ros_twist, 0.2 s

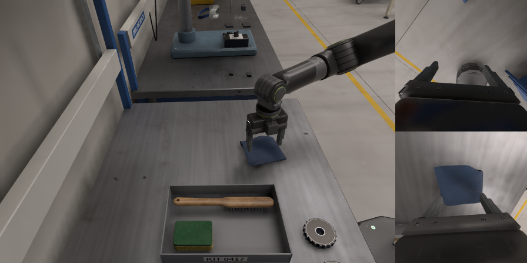R 442 -568 952, -3 2 -100, -84 54 4, 90. L 641 234 950, 0 0 -100, 0 -100 0, 110. Camera 1010 -242 1547, -50 -57 -65, -72 69 -5

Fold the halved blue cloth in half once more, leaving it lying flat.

right_twist: {linear: {x: -0.017, y: -0.103, z: 0.010}, angular: {x: 0.04, y: 0.11, z: 0.00}}
right_gripper: {position: 0.060}
left_twist: {linear: {x: 0.000, y: 0.000, z: 0.000}, angular: {x: 0.00, y: 0.00, z: 0.00}}
left_gripper: {position: 0.110}
